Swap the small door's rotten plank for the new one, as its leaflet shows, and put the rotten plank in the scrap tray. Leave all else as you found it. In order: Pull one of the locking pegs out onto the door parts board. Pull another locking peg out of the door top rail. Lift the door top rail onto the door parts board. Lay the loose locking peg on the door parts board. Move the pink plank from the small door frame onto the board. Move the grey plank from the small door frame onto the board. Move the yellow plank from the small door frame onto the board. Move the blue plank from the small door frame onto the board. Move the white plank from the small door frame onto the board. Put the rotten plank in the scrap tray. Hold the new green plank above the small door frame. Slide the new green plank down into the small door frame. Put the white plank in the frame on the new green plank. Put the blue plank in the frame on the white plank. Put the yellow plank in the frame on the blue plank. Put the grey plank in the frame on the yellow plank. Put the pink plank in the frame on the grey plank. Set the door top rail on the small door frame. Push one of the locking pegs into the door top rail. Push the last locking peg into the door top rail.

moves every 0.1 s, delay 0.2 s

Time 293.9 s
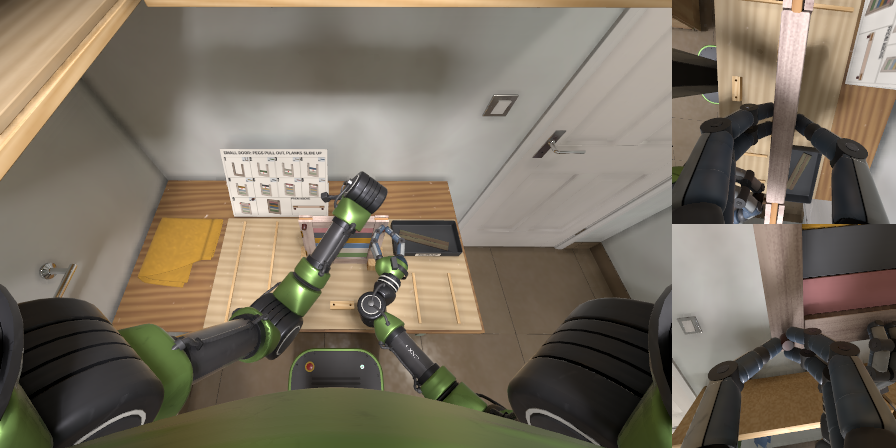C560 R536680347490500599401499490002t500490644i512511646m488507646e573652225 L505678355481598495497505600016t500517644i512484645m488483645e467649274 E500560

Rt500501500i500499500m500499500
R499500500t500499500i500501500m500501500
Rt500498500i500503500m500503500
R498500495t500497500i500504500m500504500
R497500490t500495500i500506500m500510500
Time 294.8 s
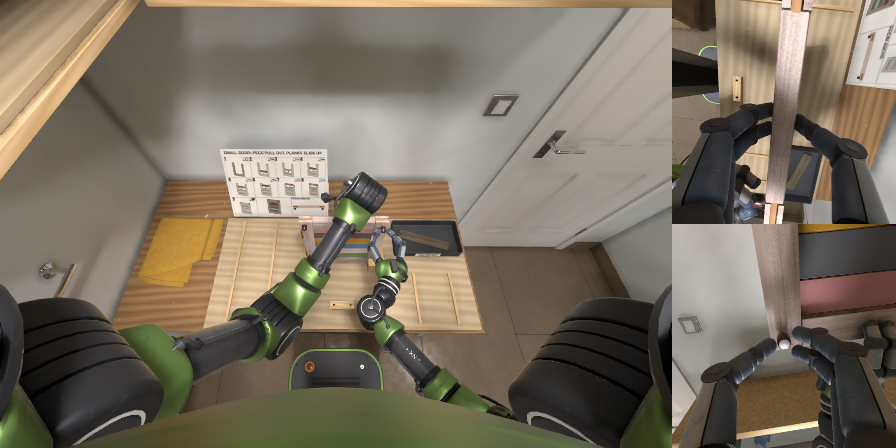C560 R536680343490500599401499490017t500483645i512517647m488516646e576651224 L505678354481598494497505600016t500516644i512483645m488483645e467649274 E500560

R497499496499508499500t500504500i500495500m500496500
R496499498499508499500i500495500
Rt500504500i500495500m500496500
R498500500500504500500t500504500i500495500m500496500
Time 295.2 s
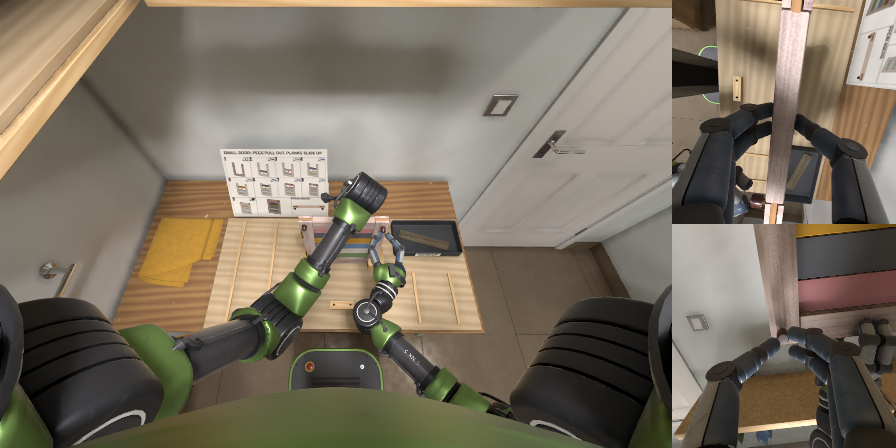C560 R535680342497501600400500497004t500489645i512510647m488510646e576652227 L505678354481598494497505600016t500516644i512483645m488483645e467649274 E500560

R499500503t500504500i500495500m500496500
R499500508t500504500i500496500m500496500
R500499512t500504499i500496499m500497499
R500499516t500509496i500493497m500493497
